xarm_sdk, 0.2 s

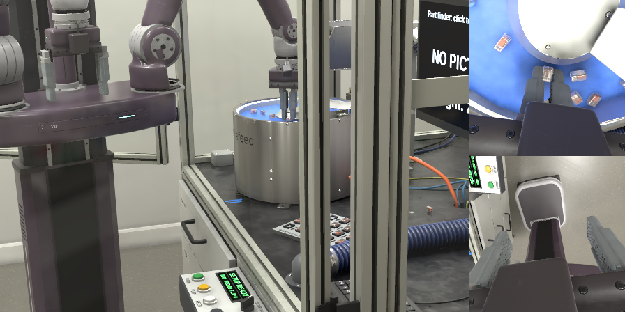R 336 -93 402, 0 0 -100, 0 -100 0, 94. L 81 551 223, 0 0 -100, 70 71 0, 12. Base. Camera 1789 -535 673, -85 46 -27, 48 88 -4
right.set_servo_cartesian([336.3, -92.7, 402.3, 179.9, 0.0, 0.0])
right.set_gripper_position(850)
left.set_servo_cartesian([80.5, 550.5, 223.1, 179.9, -0.1, 135.3])
left.set_gripper_position(108)
base.move(0.0, 0.0, 0.0)

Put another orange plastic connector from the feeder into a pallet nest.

right.set_servo_cartesian([336.2, -92.7, 402.3, 180.0, 0.0, 0.0])
left.set_servo_cartesian([80.2, 549.7, 240.1, 179.9, -0.1, 135.3])
left.set_gripper_position(86)
